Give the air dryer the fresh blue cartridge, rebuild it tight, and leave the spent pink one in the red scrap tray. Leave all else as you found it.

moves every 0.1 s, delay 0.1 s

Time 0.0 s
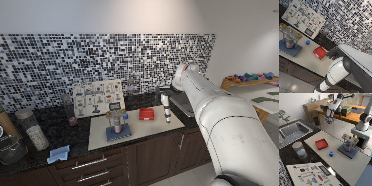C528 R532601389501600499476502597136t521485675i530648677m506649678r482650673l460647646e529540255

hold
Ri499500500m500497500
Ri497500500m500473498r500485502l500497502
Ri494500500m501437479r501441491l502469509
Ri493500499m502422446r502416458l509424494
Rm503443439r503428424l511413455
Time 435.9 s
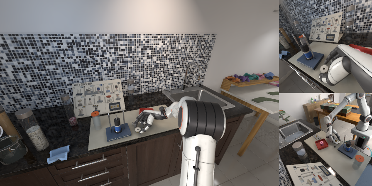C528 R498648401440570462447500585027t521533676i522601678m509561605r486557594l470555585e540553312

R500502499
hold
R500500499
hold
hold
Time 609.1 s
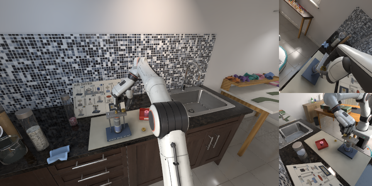C528 R473606400501600502414502450011t522543676i522587678m510564588r485561580l469559572e519561322

R501500499499485499500
R500500499499490499500
R500500499499495500500
R500500499499498500500
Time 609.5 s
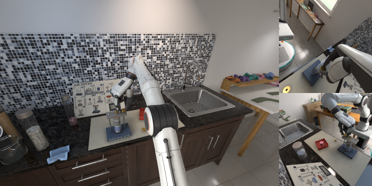C528 R473606400501600503424502435011t523543676i522587678m510564588r485561580l469559572e517566327

hold
hold
Rt499515496i502485496
Rt500506499i501494499
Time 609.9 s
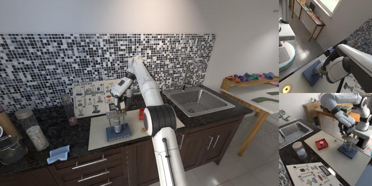C528 R473606400501600502425502434011t523543676i522587678m510564588r485561580l469559572e517567329

Rt500499500i500501500
Rt500499500
Rt500499500i500502500
R501500499t500499500i500502500
Rt500497500i500504500
Rt500497500
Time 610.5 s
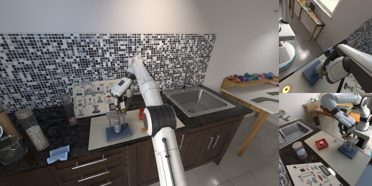C528 R473606400501600502425502433016t523540677i522590678m510564588r485561580l469559572e517568329

hold
Rt499500500i499502500m500498507r500498506l501498505
Rm500497510r500498505l500498504
R501498499m499498511r500497510l501497508
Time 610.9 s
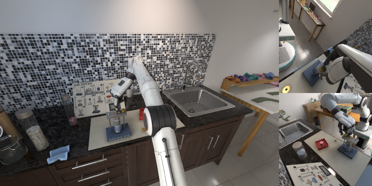C528 R473606400501600502425501433019t522538677i522594678m510563592r485559583l469558575e517568329

R501496499m499501506l500499505
R501493498m499502505r500500505l501500505
R500492497m500500503r500500503l501500502
R500493498m500499505r500500503l501500502
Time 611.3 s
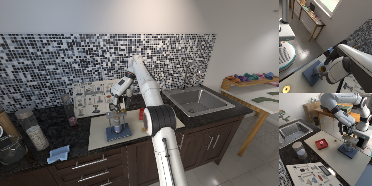C528 R473604400501600502425501434019t522538677i521595678m509562601r485558590l469556581e517568329

Rm500500503l500500502
Rm500500503r500500502l500500502
Rl500499502
hold
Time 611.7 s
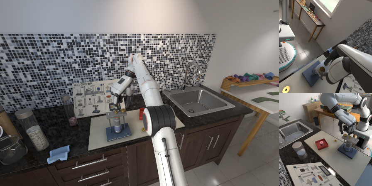C528 R473603400501600502425502434019t522538677i521595678m509561605r485557594l470556584e517568329

hold
R502499499501502500500t499497500i500503500
R503498499501504500500
R506495499500506500500
R508494500500509500500t500499500
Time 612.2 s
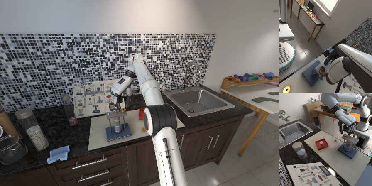C528 R474603400501600502423502437022t521536677i521597678m509561606r485557594l469555585e518566327

R511492500501513500500
R513491500501516501500
R514493500501517501500
R516497501500517501500
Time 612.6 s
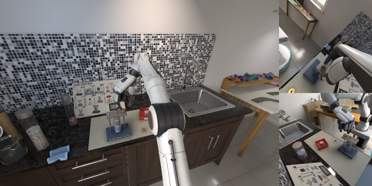C528 R477600400501600502413502451023t521535677i521598678m509561606r485557594l469555585e521561322

R517502500500517501500
R518505500501517500500
R518506500502517500500
R518506500501517500500
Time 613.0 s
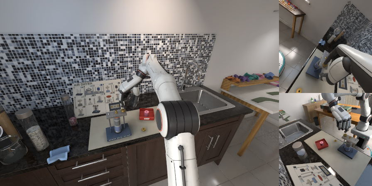C528 R484601401502600500403502475023t521535677i521598678m509561606r485557594l469555585e526554313

R518507500501517500500
R518508500501517500500
R518507500501516500500
R518507500501516500500
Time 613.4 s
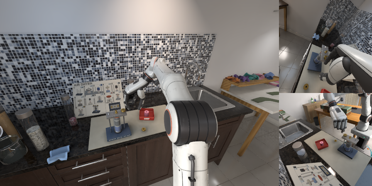C528 R492605402502600500400502502023t521535677i521598678m509561606r485557594l469555585e529548304

R517508500501517500500
R516508499501517500500
R514509499501516499500
R513511499502516499500
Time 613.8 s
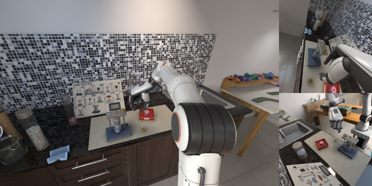C528 R499609402502600499405502530023t521535677i521598678m509561606r485557594l469555585e531544293

R510513499502517500500
R508515499501517500500
R506518499501516499500
R504520498501516499500
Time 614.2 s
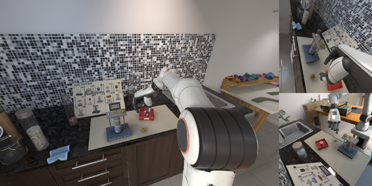C528 R504616403502600499416502554023t521535677i521598678m509561606r485557594l469555585e531542286

R503520498501517500500
R502520498501517500500
R502521498501516499500
R502521499501516499500
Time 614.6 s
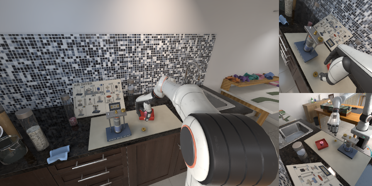C528 R505625403501600499433502574023t521535677i521598678m509561606r485557594l469555585e531541280

R502521499501517499500
R502522499501517499500
R502523499501515500500
R502525499501513500500
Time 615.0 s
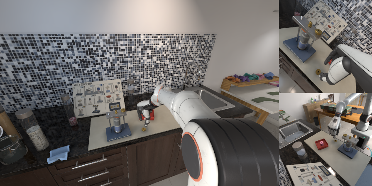C528 R506635403501600498454502589023t521535677i521598678m509561606r485557594l469555585e530540277

R500523499501509499500
R500519499501506499500
R500513499501503499500
R500508498500502499500
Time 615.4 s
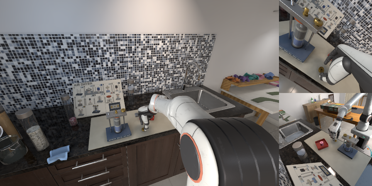C528 R506645403501600498466502594023t521535677i521598678m509561606r485557594l469555585e530540278

hold
hold
hold
R501503500t500502500i500498500
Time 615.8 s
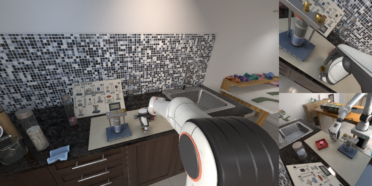C528 R506646403502600498467502594023t521535677i521598678m509561606r485557594l469555585e530540278

R501506501501500501500
R501507501
R501506501
hold
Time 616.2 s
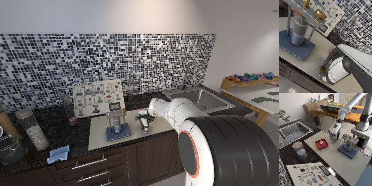C528 R506649403501600499467501594020t521537677i522596678m509561605r485557594l469555585e530541280

hold
hold
hold
R500500499t500503500i500496500
Rt500506500i500494500
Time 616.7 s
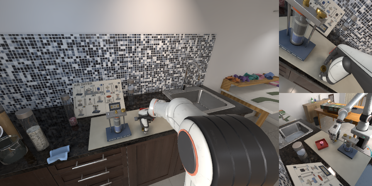C528 R506649403501600499467501594020t521538677i522596678m509561605r485557594l469555585e530541280

Ri500494500
Rt500505500i500494500
Rt500500499i500493500
Rt500505499i500494499m500500499l501500499
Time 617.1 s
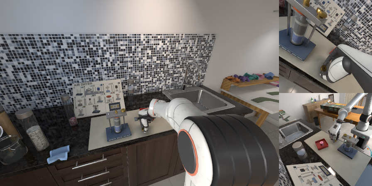C528 R506649403501600499467501594013t521542677i522591679m509561605r485557594l469555585e530541280

Rt501511497i502489496m500500496r500500496l501501497
Rt502520495i503485494m500499495l501501496
Ri503484494m500500495r500500496
R500496499500499500500t501520495i502484495m500500495r500500496l501501496
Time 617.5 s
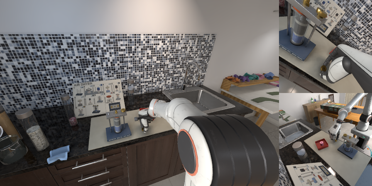C528 R506650403501600499467501594011t522543677i522588678m509561601r486557590l470556581e530541280

R500492499500498500500t501519495m500500495r500500496
R500486499500497500500m500500496r500501496l501501497
R500480499500497500500t501518495m500500496r500501496l500501497
R500472499500495500500m500500496r500501496l500500497
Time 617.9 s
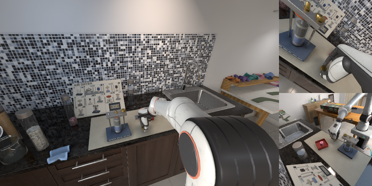C528 R506645403501600499464501593010t522543677i522589678m509561596r486558586l471557578e530541279

R498467499500494500500m500500496r500501496l500500497
R496465499499493500500m500501496r500501496l500501497
R495466498499492501500
R493465498500491501500m500502498r500502498l500501498
